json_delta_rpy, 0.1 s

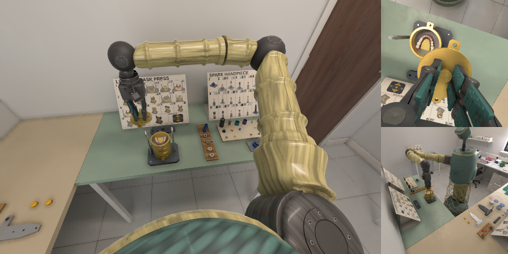R 647 -141 1048, 1 0 -100, 42 91 0, 21. Base. Head -33 44. Camera 119 -46 1449, 60 -40 -70, -55 -83 0

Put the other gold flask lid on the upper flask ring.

{"arm": {"position": {"x": -13.5, "y": -15.2, "z": -7.0}, "grip": 0.00}}
